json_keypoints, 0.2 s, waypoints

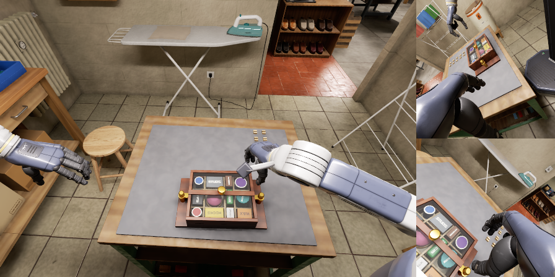R 428 -172 196, 5 1 -100, 99 10 5, 59, tips 15 10 125, 24 84 125, 6 84 125, -10 40 66, -21 39 59. L 429 364 212, 0 0 -100, 3 100 0, 96, tips 15 12 123, 21 -106 124, 4 -106 125, -13 -107 122, -28 -104 102. Base. Camera 112 -7 697, 67 -6 -74, -9 -100 0
{"right": {"points": [421.9, -173.1, 315.4, 388.6, -175.8, 193.5, 467.3, -167.7, 197.6], "thumb": [14.9, 9.9, 124.7], "index": [23.6, 84.2, 125.3], "middle": [5.9, 84.0, 125.2], "ring": [-10.0, 40.1, 65.9], "little": [-21.1, 39.5, 59.3]}, "left": {"points": [429.2, 363.6, 331.8, 431.1, 421.5, 211.8, 427.8, 305.5, 211.9], "thumb": [15.0, 12.0, 123.1], "index": [21.1, -105.7, 124.2], "middle": [4.0, -106.2, 125.3], "ring": [-12.5, -106.9, 121.5], "little": [-28.1, -104.4, 102.2]}, "base": [0.0, 0.0, 0.000]}

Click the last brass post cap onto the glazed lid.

{"right": {"points": [422.1, -194.6, 319.9, 388.6, -197.6, 198.1, 467.4, -189.6, 202.1], "thumb": [15.0, 9.7, 124.7], "index": [23.5, 84.4, 125.3], "middle": [5.8, 84.1, 125.2], "ring": [-10.1, 40.1, 65.5], "little": [-20.8, 39.5, 59.3]}, "left": {"points": [429.4, 363.6, 331.4, 431.2, 421.5, 211.4, 427.9, 305.6, 211.4]}}
